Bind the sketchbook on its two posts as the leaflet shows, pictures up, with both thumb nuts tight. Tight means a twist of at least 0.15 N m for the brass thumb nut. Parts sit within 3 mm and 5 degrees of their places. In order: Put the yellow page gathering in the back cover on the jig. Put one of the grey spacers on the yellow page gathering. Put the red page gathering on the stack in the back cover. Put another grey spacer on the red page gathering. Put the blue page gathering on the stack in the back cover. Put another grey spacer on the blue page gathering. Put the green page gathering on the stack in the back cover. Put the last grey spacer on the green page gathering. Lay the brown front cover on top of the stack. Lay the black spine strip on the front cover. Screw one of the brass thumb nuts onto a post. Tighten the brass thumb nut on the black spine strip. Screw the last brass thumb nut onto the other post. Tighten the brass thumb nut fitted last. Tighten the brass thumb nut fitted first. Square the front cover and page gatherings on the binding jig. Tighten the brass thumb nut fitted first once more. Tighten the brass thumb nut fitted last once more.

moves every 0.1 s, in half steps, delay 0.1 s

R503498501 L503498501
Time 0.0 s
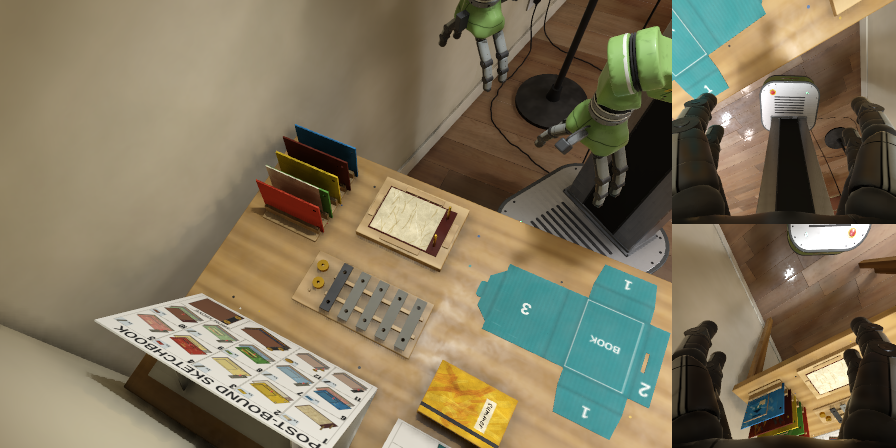C562 R548704444500600501551501414126t518426647i518574647m482574647r482426647e616668468 L586705378500600500448499586126t518574647i518426647m482426647r482574647e658668384

B502498502
B508493506
B517486512
B527478518
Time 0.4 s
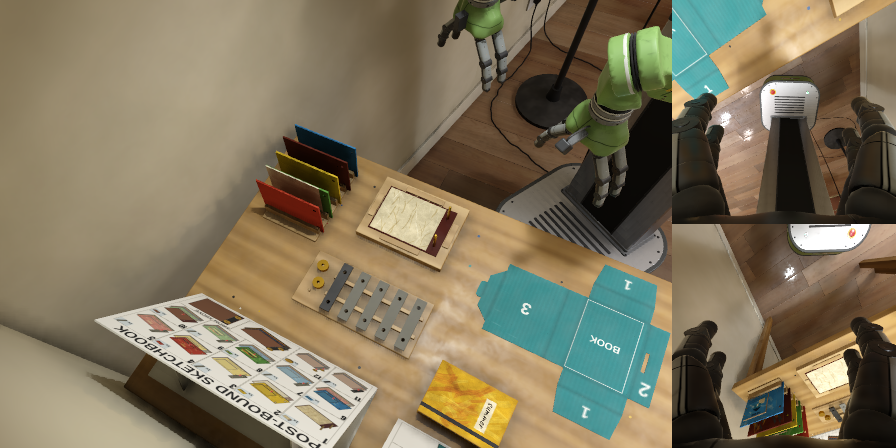C562 R546704443499600501551501414126t518426647i518574647m482574647r482426647e615668468 L585704377499600500448499585126t518574647i518426647m482426647r482574647e657668384

B535471524
B542466529
B548462533
B552458535
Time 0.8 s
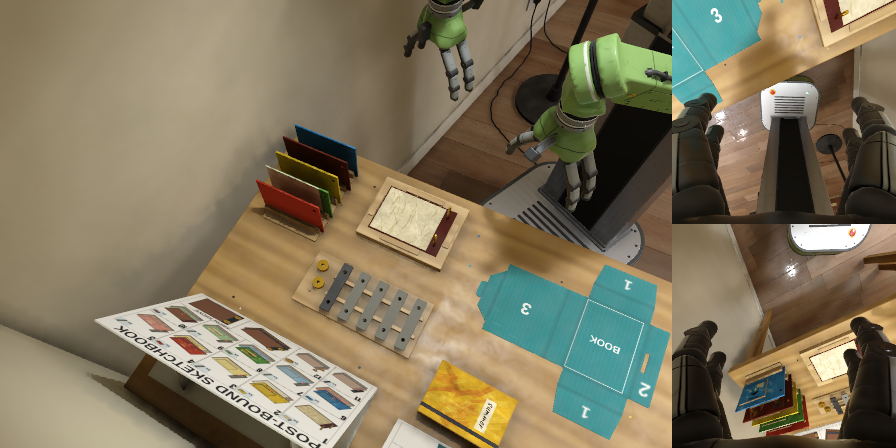C562 R526704438499600501557501418126t518426647i518574647m482574647r482426647e596668468 L570704375499600500442499581126t518574647i518426647m482426647r482574647e644668386

R501500497 B554456537
B555456538
L502500499 B555457538
B553458536
